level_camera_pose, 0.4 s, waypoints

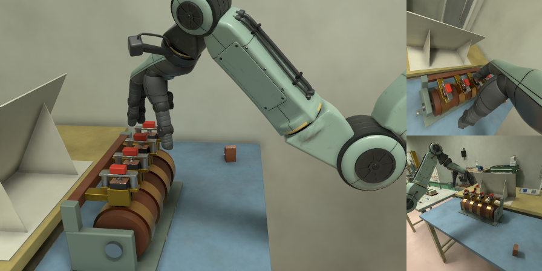R -103 250 644, -8 100 -1, -54 -4 84, 115, tips 19 -13 147, 30 120 151, 8 126 150, -13 48 80. Base. Camera 1332, 0 38 92, 100 1 0
R474563411492600499446496584115t500500500i500500500m500500500r500500500 B500500500

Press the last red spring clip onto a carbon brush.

R481558415495600498430498572115t500499500i500505498
